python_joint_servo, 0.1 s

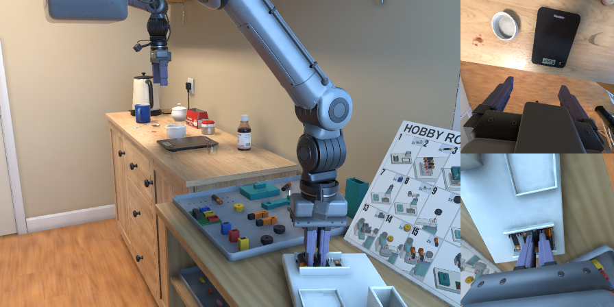R joints 44 72 -94 72 -40 1 25, 313 -594 43, 0 -1 -100, -92 40 0, 12. L joints 5 92 -21 119 -75 -6 117, 319 473 283, 0 0 -100, 0 -100 0, 94. Torso joints 740. Base. Camera -132 -1178 441, 40 88 -26, 91 -42 0
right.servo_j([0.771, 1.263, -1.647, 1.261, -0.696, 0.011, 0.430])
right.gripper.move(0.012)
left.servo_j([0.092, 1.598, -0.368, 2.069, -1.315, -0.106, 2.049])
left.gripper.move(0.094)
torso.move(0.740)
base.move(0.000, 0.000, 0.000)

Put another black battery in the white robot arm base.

right.servo_j([0.771, 1.262, -1.647, 1.262, -0.695, 0.012, 0.430])
right.gripper.move(0.027)
left.servo_j([0.092, 1.601, -0.369, 2.069, -1.313, -0.105, 2.048])
base.move(0.000, 0.000, 0.001)
